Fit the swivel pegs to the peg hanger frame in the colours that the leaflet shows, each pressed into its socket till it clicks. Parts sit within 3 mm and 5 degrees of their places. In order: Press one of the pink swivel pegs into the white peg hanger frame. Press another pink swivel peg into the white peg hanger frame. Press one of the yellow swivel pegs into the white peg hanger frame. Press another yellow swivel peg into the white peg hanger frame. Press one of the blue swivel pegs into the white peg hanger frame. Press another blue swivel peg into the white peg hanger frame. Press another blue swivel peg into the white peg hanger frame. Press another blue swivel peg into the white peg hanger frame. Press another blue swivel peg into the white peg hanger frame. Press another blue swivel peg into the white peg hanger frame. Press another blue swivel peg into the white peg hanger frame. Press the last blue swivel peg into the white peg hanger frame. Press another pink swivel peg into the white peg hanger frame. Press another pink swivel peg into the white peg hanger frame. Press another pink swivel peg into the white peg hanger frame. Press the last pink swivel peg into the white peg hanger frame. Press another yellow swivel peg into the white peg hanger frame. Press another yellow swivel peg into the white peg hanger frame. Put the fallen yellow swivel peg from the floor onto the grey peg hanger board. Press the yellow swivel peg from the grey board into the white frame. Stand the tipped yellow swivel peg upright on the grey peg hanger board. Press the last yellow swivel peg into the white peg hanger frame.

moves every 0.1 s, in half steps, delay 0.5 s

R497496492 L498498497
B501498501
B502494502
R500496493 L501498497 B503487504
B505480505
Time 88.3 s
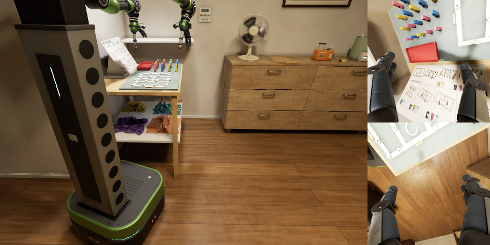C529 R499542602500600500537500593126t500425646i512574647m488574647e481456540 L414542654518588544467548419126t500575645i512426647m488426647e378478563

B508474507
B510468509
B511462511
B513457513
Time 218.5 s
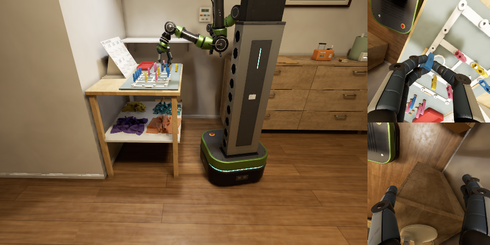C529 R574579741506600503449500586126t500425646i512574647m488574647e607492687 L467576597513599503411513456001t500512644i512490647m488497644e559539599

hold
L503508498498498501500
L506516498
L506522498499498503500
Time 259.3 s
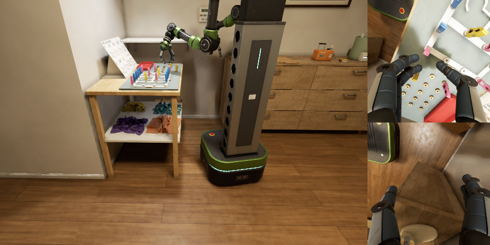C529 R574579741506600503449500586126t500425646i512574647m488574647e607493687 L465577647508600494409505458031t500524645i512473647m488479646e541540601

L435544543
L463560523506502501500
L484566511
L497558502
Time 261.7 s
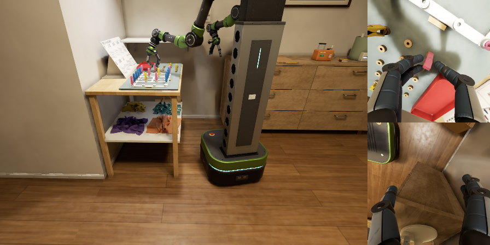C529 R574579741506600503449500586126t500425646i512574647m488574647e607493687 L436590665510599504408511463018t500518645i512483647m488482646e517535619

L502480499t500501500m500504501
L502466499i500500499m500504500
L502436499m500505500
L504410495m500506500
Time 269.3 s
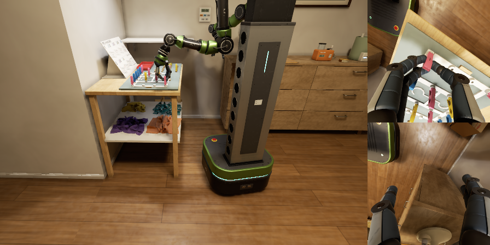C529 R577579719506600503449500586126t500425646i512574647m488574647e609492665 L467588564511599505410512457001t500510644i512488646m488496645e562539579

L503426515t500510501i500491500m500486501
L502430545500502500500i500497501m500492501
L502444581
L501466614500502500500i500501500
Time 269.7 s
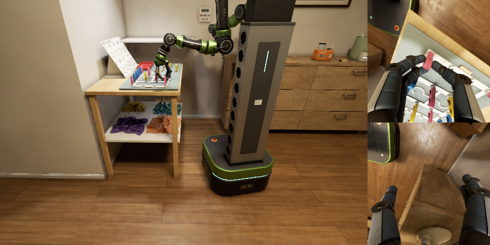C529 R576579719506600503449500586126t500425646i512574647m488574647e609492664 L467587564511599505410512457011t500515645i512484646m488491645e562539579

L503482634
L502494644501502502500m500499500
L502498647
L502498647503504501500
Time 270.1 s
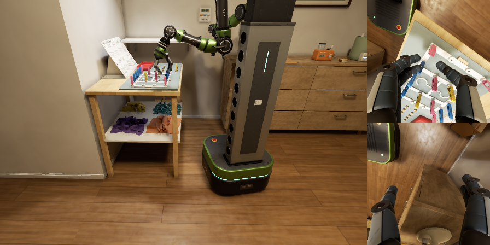C529 R577579719506600503449500586126t500425646i512574647m488574647e609492664 L467577568511599505410512458031t500524645i512475647m488477646e561539578

L502498647
L502498647
L502500647500502500500
L503498649500502500500
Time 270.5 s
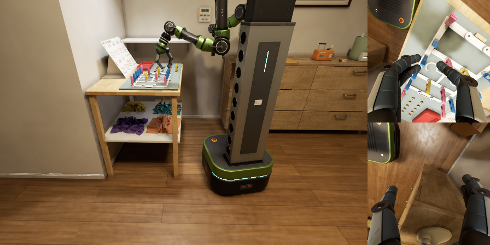C529 R576579719506600503449500586126t500425646i512574647m488574647e609492664 L467574593510599504410511459031t500525645i512476646m488476646e557540573

L503498649
L503496649503502501500
L502498647503504501500
L501500643
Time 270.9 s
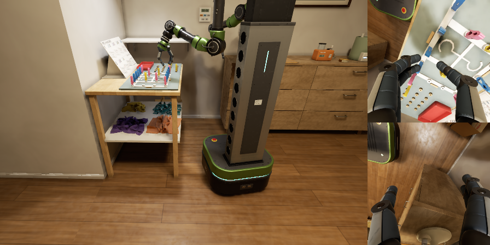C529 R576579719506600503449500586126t500425646i512574647m488574647e609492664 L466574617510599504409511460031t500525645i512476646m488476647e546540576

L501504633
L502516613
L503526585501502502500
L502530552
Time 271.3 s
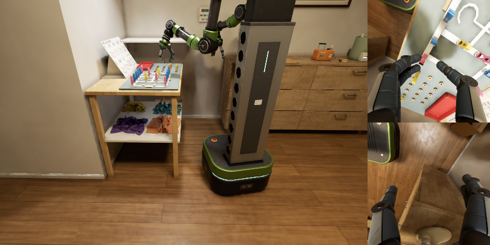C529 R576579719506600503449500586126t500425646i512574647m488574647e609493664 L466574639510599504409510461031t500525645i512476646m488476647e538540584

L503528525
L501518509
L501510502
hold
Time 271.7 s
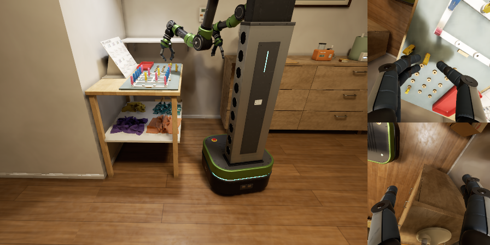C529 R576579719506600503449500586126t500425646i512574647m488574647e609493664 L466576660510599504408511462031t500525645i512476646m488476647e530537596

hold
hold
L503520498
L503538498
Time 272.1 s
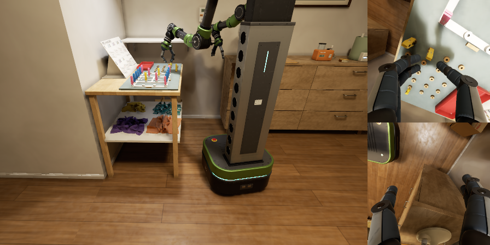C529 R576579719506600503449500586126t500425646i512574647m488574647e609493664 L466580665509599504408510463031t500525645i512476646m488476647e528536600

L503546498
L502540499
L502526499
L502514499
hold
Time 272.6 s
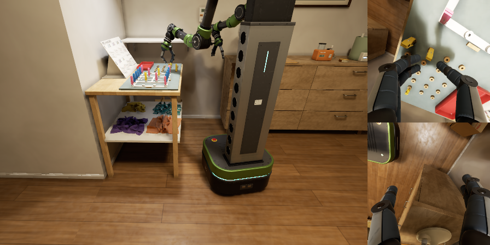C529 R576579719506600503449500586126t500425646i512574647m488574647e609493664 L466582665509599504408510463031t500525645i512476646m488476647e528536600

hold
hold
Lt500496500i500504500m500504500
Lt500495500m500505500
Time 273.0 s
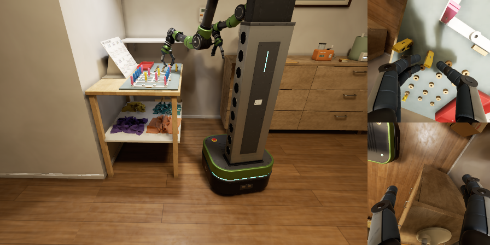C529 R576579719506600503449500586126t500425646i512574647m488574647e609493664 L466589665509599504408510463031t500525645i512476646m488476647e529536600

Lt500495500i500504500
Lt500495500i500504500m500505500
Lt500495500i500504500m500505500
Lt500495500i500504500m500505500
Lt500495500i500504500m500505500
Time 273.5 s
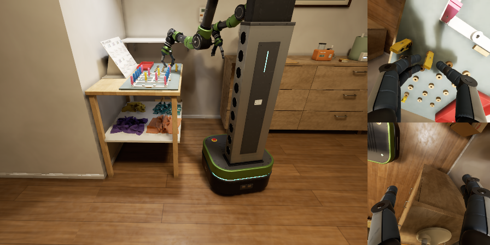C529 R576579719506600503449500586126t500425646i512574647m488574647e609493664 L466589665509599504408510463028t500523645i512478646m488478647e529536600

Lt500495500i500504500m500505500
Lt500495500i500504500m500505500
Lt500495500i500504500m500505500
Lt500500499i500499500m500505500
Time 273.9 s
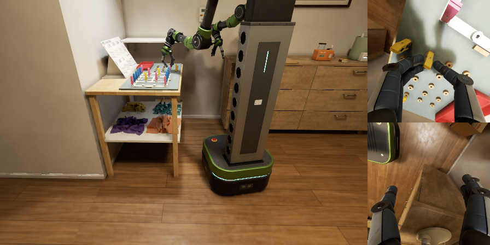C529 R576579719506600503449500586126t500425646i512574647m488574647e609493664 L466589665509599504408510463015t500516645i512483646m488484647e529536600

Lt500501500m500505500
Lt500498499i500502499m500501499
Lt500492497i500507498m500503498
Lt500487494i500511496m500507496
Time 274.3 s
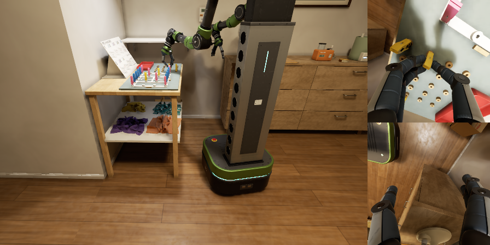C529 R576579719506600503449500586126t500425646i512574647m488574647e609493664 L466589665509599504408510463006t500511646i512486647m488490647e529536600

Lt500485493i500513495m500509496
Li500514495
L502494499t500490495i500513495m500504498
L502490499t500492497i500511496m500501499
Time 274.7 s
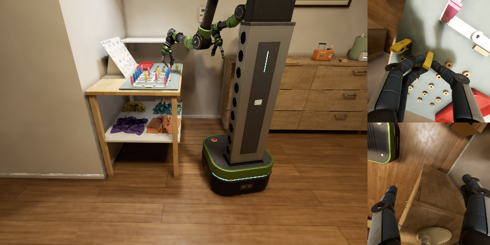C529 R576579719506600503449500586126t500425646i512574647m488574647e609493664 L466589665509599504408510463003t500510645i512486647m488494646e529536600

L502480499
L502464499i500512496
L501436497
L500408493
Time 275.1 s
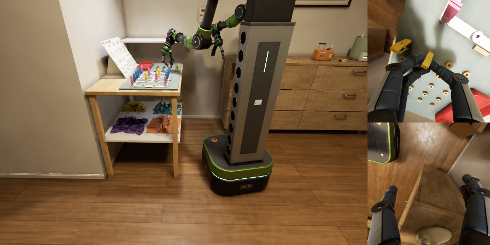C529 R576579719506600503449500586126t500425646i512574647m488574647e609493664 L466589665509599504408510463000t500508644i512486647m488497644e529536600

L494396477500498500500
L488402455i500513495m500503499
L476428422499498498500t500490496i500514495m500504499
L467454396t500489495i500515494m500505498
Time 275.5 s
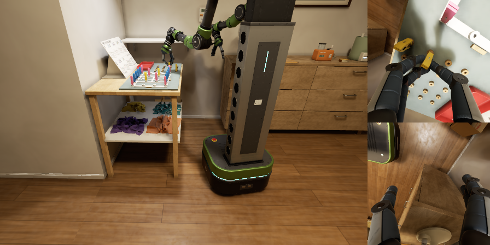C529 R576579719506600503449500586126t500425646i512574647m488574647e609493664 L466584665509599504408510463000t500508644i512485647m488496644e528536600

L459476377499498498500t500488494i500516493
L458490369499498498500t500490496i500514495m500503499
L456496365499496498500t500492497i500513495m500501500
L455498364t500493497
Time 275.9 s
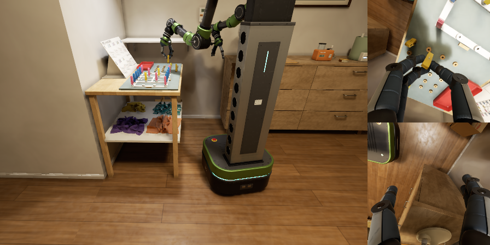C529 R576579719506600503449500586126t500425646i512574647m488574647e609493664 L464569659509599504408510462000t500508644i512486647m488496645e528536599

L455498364t500491496m500502499
L456498365497498499500t500492496
L456498365497498499500
L456498365
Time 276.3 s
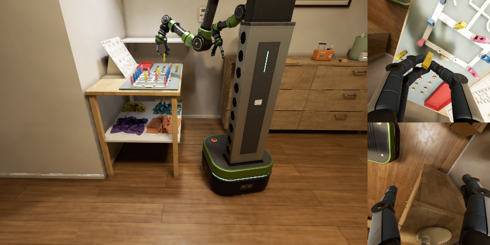C529 R576579719506600503449500586126t500425646i512574647m488574647e609493664 L457566639510599504409511461000t500508645i512486647m488496645e529538590

L455498364498498501500t500490496i500514494m500503499
L455498364498496501500t500489495i500516494
L455498364t500488494i500516493m500504498
L456498365499498498500
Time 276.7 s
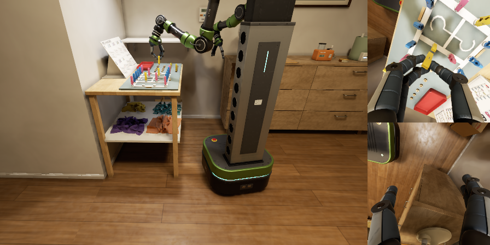C529 R576579719506600503449500586126t500425646i512574647m488574647e609493664 L449566617511599504409512460000t500508645i512486647m488496645e531539584

L456500365499498498500t500490496i500515494m500503499
L455504368t500493497i500513495m500501500
L460524379497498499500t500492497i500514495
L467544399498498501500
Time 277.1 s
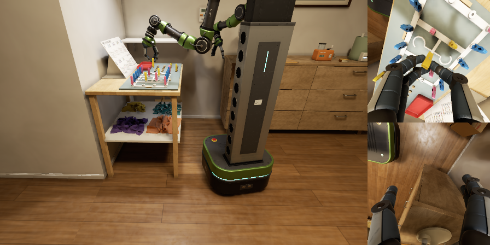C529 R576579719506600503449500586126t500425646i512574647m488574647e609493664 L442566597511599504410512458000t500508644i512486647m488496645e530539581

L478566430498498501500t500490496i500515494m500503499
L489576459t500488494i500516493m500504498
L496566481
L500550493t500488494i500517493m500504498
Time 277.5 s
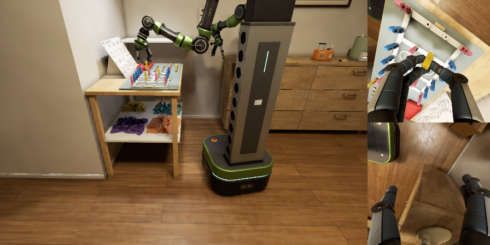C529 R576579719506600503449500586126t500425646i512574647m488574647e609493664 L433567573513599504410513457000t500508645i512486647m488496645e524538577

L502528499t500490496i500516494m500502499
Lt500492497i500514494m500501500
hold
L503500498
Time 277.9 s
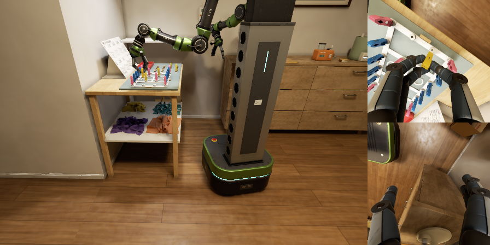C529 R576579719506600503449500586126t500425646i512574647m488574647e609493665 L430579564513599504411513457000t500507644i512486647m488497645e524538575

hold
hold
hold
L499506498
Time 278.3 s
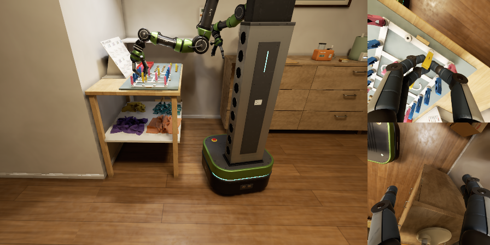C529 R576579719506600503449500586126t500425646i512574647m488574647e609492665 L430582564513599503411513457000t500508645i512486647m488496645e524538575

L499514498
L499520498
L500522500
L502526499
L502526499
L503522498i500514494
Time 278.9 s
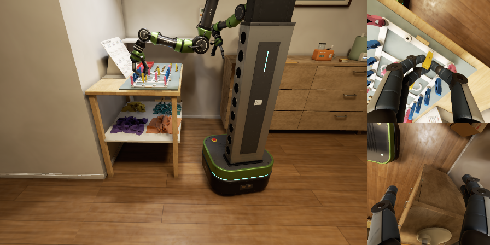C529 R576579719506600503449500586126t500425646i512574647m488574647e609493664 L430583564512599503411512457000t500508645i512486647m488496645e524538575

L504518499502500499500t500490496i500515494m500502499
Lt500488494i500517493m500503498
Lm500504498
hold
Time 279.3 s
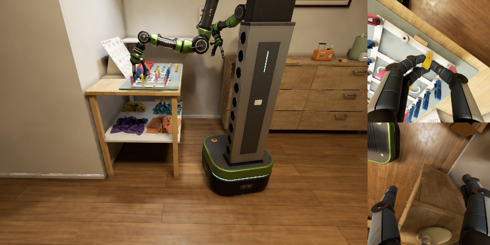C529 R576579719506600503449500586126t500425646i512574647m488574647e609492664 L430587564512599503411512457000t500508645i512486646m488497645e524538575

Lt500489495i500517493
Lt500494498i500509497m500502499
L503504498t500500501i500501500m500500501
L503500498t500502500i500499500m500498500
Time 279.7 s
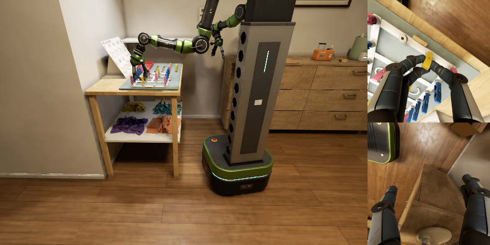C529 R577579719506600503449500586126t500425646i512574647m488574647e609492664 L430588564512599504411513457000t500507644i512486646m488497645e524538575

L503498498t500503500i500498500m500497500
L503488498t500504500i500497500m500496500
L503474498t500510500i500493500m500487501
L506452501t500514501i500488500m500480502
L509432506i500492500
L517428527501502502500i500498500m500491501
